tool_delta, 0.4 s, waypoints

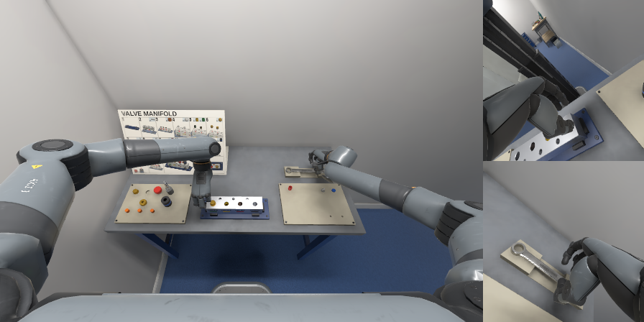R 350 691 512, 0 100 -1, 0 1 100, 16, tips 18 24 107, 26 69 109, 6 44 75, -13 40 66. L -156 645 325, 0 100 1, -1 -1 100, 31, tips 17 -23 123, 26 -70 124, 6 -70 125, -13 -40 66. Base. Head 0 52. Camera 752, 0 78 62, 100 0 0

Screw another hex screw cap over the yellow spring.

R500500500500500500499t500500500i500500500m500500500r500500500 L534499494500500405501t500500500i500500500m500500500r500500499 B500500500 E500500
